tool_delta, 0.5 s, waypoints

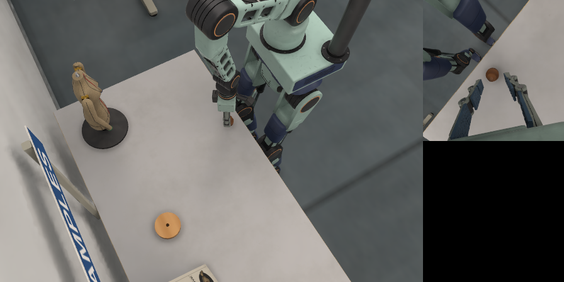R 79 1280 702, 6 100 5, -9 5 -99, 54. Base. Camera 1344, 1 91 42, 100 -1 0

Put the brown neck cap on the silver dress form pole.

R507496539494494499493 B500500500
